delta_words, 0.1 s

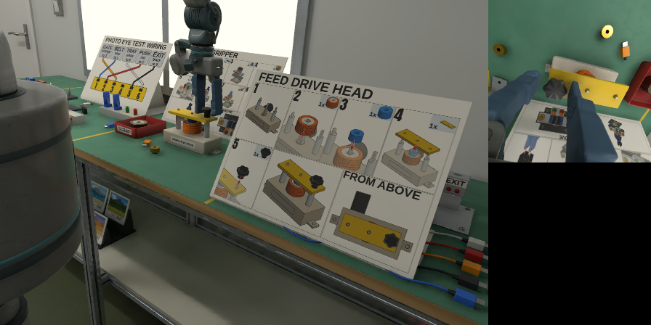R -108 245 1012, 0 100 0, -78 0 63, 50. Base. Camera 364, 2 37 93, 100 -6 0

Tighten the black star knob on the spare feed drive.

R left 4 up 1 near 7 ccw 19 B500500500
